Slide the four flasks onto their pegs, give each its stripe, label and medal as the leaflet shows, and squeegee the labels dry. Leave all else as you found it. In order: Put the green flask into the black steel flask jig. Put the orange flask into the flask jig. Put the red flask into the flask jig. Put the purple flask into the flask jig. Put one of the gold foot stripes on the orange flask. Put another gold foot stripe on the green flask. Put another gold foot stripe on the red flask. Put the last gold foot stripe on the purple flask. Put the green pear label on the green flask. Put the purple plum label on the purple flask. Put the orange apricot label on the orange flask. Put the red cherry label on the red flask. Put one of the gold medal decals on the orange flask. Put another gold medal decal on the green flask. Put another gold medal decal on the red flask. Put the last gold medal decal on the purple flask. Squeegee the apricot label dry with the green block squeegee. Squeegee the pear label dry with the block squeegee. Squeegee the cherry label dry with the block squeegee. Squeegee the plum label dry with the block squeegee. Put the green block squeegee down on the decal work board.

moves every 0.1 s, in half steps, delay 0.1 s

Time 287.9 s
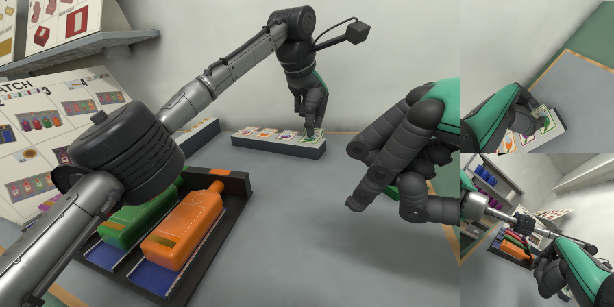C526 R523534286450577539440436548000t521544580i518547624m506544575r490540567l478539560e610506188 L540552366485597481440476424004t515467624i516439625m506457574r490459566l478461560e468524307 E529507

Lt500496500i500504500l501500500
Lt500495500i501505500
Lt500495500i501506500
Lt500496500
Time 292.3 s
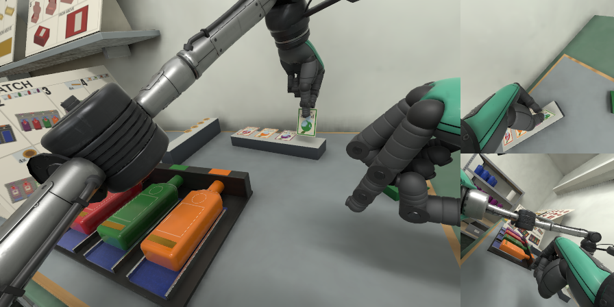C526 R523534286450577539440436548000t521544580i518547624m506544575r490540567l478539560e610506188 L535538361485597481440476424000t515461625i517450625m506456566r490458559l478460554e465519307 E529507

R498498498 B479509500
Li500502499 B465515500
B455520499
B451521499
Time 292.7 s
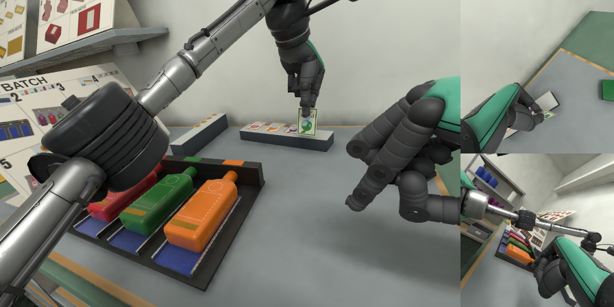C526 R523534286449577539440436548000t521544580i518547624m506544575r490540567l478539560e611505189 L535538361485597481440476424000t515461624i517450625m506456566r490458559l478460554e466518308 E529507

B453520499
B461517500
B473512500
B487505500
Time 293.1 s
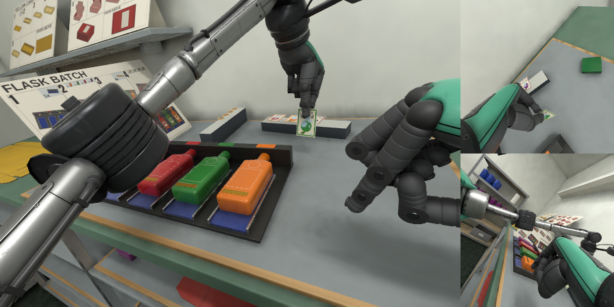C526 R523534286450577540440436548000t521544580i518547624m506544575r490540567l478539560e612506190 L536538361486597481439476424000t515461624i517450625m506456566r490458559l478460554e466519308 E529507

hold
hold
L502500502
hold
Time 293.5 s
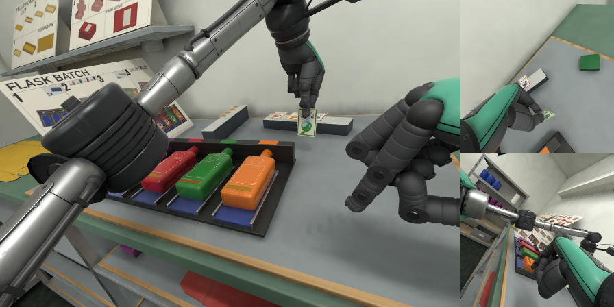C526 R523534286450577539440436548000t521544580i518547624m506544575r490540567l478539560e609505188 L535538361485597481440476424000t515461624i517450625m506456566r490458559l478460554e464519306 E529507

hold
hold
hold
hold
